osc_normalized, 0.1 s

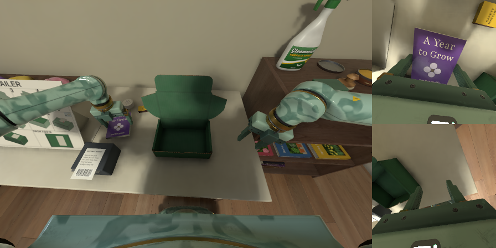R 371 -232 909, 2 21 -98, -38 -90 -20, 60. L 503 319 839, 1 0 -100, 18 -98 0, 99. Base. Head 0 54. Camera 158 0 1315, 58 0 -81, 0 -100 0

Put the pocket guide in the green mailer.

[0.000, 0.000, 0.000, 0.000, 0.000, 0.000, -0.10, -0.002, 0.000, 0.095, 0.000, 0.000, 0.000, -0.63, 0.000, 0.000, 0.000, 0.000, 0.000]
